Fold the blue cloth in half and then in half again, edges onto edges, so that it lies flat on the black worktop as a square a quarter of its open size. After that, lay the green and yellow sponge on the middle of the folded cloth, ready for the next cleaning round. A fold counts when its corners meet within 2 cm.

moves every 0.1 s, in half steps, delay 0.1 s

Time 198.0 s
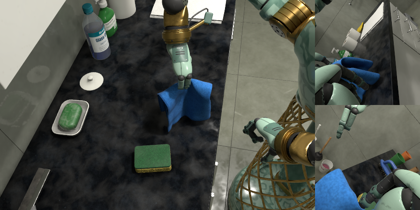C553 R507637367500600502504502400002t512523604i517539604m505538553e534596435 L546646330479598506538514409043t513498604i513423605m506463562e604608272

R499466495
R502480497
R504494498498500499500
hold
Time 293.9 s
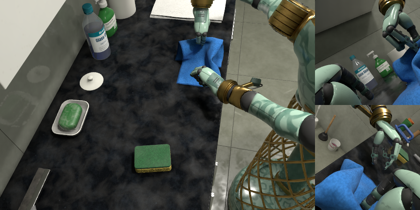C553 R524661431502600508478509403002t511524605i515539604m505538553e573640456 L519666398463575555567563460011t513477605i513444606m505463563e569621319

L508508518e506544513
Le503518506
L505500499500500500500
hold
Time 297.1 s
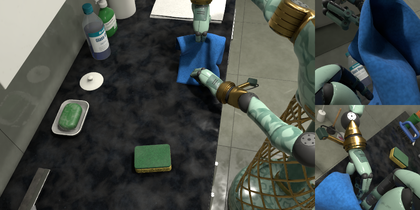C553 R523645417506597525479526406002t511524605i515539604m505538553e559625457 L519674404462572558568564465010t513476604i512444606m505463563e572640322

hold
R503498499
hold
hold
hold
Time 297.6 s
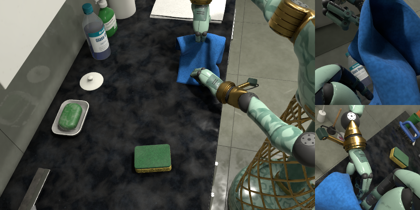C553 R523645417506597525479526406002t511524605i515539604m505538553e559625457 L519674404462572558568564465010t513476604i512444606m505463563e572640322

hold
Lt498506501
hold
R501500491 L501502491
R498500483 L498504483t498507501
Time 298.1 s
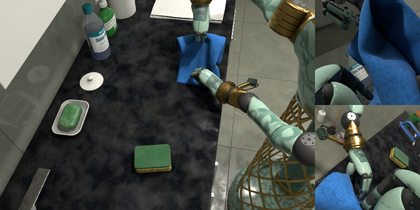C553 R523645417506597525479526406002t511524605i515539604m505538553e559625457 L519674404462572558568564465010t513476605i512444606m505463563e572640322

R497502477 L495504474
R496504475 L493504468
R495504474 L492504465
R496506475 L492502465
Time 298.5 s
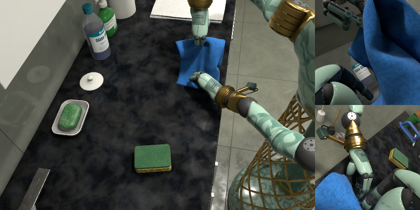C553 R522646413506597525479526406002t511524605i515539604m505538553e556624456 L518674399462572558568564465010t514476605i512444606m505463563e573640318

R495508476 L491502464
R497508477 L492502463t496508500
R497508477 L493502464t496509500
R497508477 L493502464
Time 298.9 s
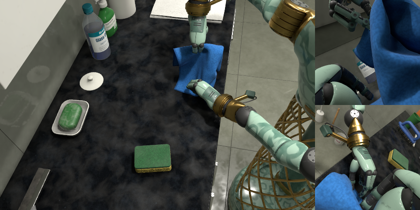C553 R520648408506597525479526406002t511524605i515539604m505538553e553622455 L516674392462572558568564465010t514476605i512444606m505463563e574640313

R497510477 L492502465
R499508478 L493504468t495508501
R499504486 L497504477
hold
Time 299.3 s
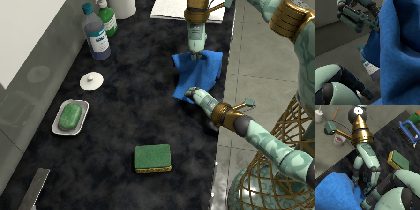C553 R519650403506597525479526406002t511524605i515539604m505538553e550621454 L514674385462572558568564465011t514477604i512444606m505463563e575641308

hold
hold
hold
hold
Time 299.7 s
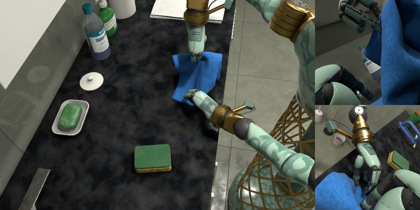C553 R519650403506597525479526406002t511524605i515539604m505538553e550621454 L514674384462572558568564465010t513477604i512444606m505463563e576641307

R501500498
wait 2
R499506490 L497504482t496509502
R497514482 L491504467
R495516476 L489504459
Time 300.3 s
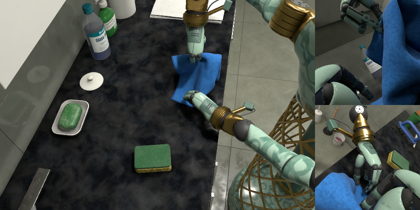C553 R518651402506597525479526406002t511524605i515539604m505538553e549621453 L513674382462572558568564465010t513476604i512444606m505463563e576641306

R496516475 L490504457
R495516476 L490504457t496510501
R497518477 L489504459
R497520477 L491504460
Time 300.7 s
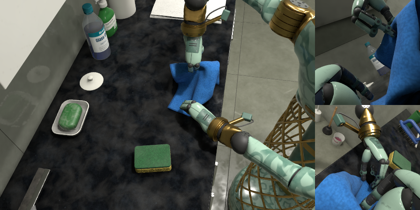C553 R517655397506597525479526406002t511524605i515539604m505538553e546620451 L510674373462572558568564465010t513476605i512444606m505463563e579644302

R496520479497500501500 L491504460t495511501
R496520479495500501500 L491504460t495511500
R498522480495500501500 L492504463
R498524480494500503500 L492504465
